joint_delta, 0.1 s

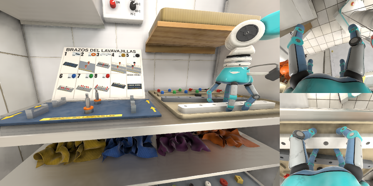R joints 90 129 -98 138 99 -74 5, 238 -477 18, 1 0 -100, 94 33 1, 68, tips 0 -41 123, 41 0 123, 0 41 123, -41 0 123. L joints 80 100 -51 135 -62 95 -32, 296 340 128, 0 0 -100, 0 -100 0, 126, tips 0 73 123, 73 0 123, 0 -73 123, -73 0 123. Torso joints 359. Base. Head -34 12. Camera 154 -53 124, 81 -55 -20, -56 -83 0

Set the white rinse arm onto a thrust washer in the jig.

R500500500500500500500491t500505500i495500500m500495500r505500500 B500500500
